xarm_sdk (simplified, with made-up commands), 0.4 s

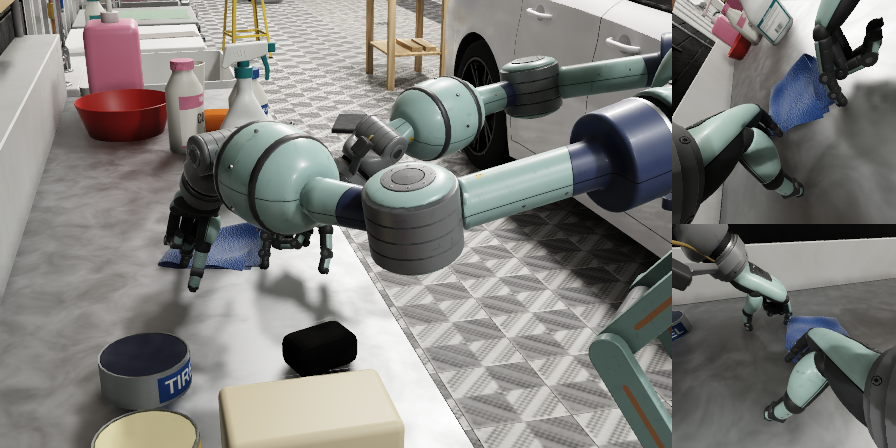R 570 281 916, -18 53 -83, 97 25 -5, 52, tips 15 0 124, 14 91 126, 7 44 74, -10 40 66. L 677 386 920, 12 25 -96, -76 64 7, 53, tips 15 0 124, 15 -93 126, 6 -44 74, -10 -40 66. Camera -75 1180 1419, 50 -78 -37, -85 -53 -1
right.set_servo_cartesian([570.2, 281.5, 916.4, -176.5, -33.6, 102.4])
right.set_gripper_position(463)
right.move_thumb(15.3, 0.0, 124.4)
right.move_index(14.5, 91.1, 125.8)
right.move_middle(6.5, 43.6, 73.8)
right.move_ring(-9.9, 39.9, 66.1)
left.set_servo_cartesian([676.5, 385.5, 919.5, 175.9, 15.6, -131.1])
left.set_gripper_position(473)
left.move_thumb(14.8, -0.1, 124.4)
left.move_index(14.9, -93.3, 125.9)
left.move_middle(6.1, -43.7, 74.4)
left.move_ring(-9.9, -40.2, 66.2)

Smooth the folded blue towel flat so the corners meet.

right.set_servo_cartesian([570.6, 280.5, 919.5, -175.7, -33.3, 101.9])
right.set_gripper_position(455)
right.move_thumb(15.4, 0.1, 124.4)
right.move_index(13.5, 89.4, 125.7)
right.move_middle(6.5, 42.8, 73.0)
right.move_ring(-10.0, 39.9, 66.1)
left.set_servo_cartesian([677.0, 386.4, 917.1, 175.4, 15.5, -131.2])
left.set_gripper_position(471)
left.move_thumb(14.9, -0.7, 124.4)
left.move_index(15.9, -93.3, 124.9)
left.move_ring(-9.9, -40.2, 66.6)
